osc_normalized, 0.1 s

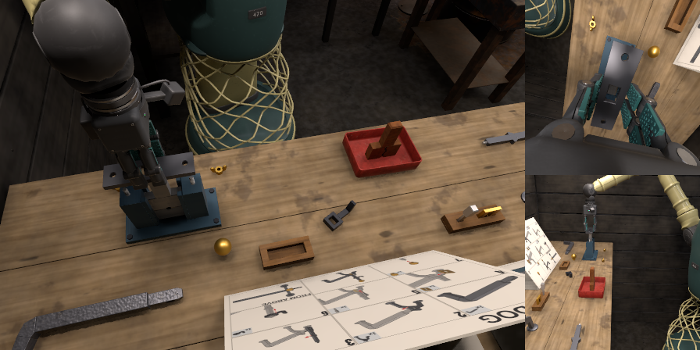R 708 -437 189, 0 0 -100, 97 -23 0, 42. Base. Camera 1058 -406 629, -48 25 -84, 43 90 1

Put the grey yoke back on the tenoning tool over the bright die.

[0.000, 0.003, -0.036, 0.000, 0.000, 0.000, 0.43, 0.000, 0.000, 0.000]
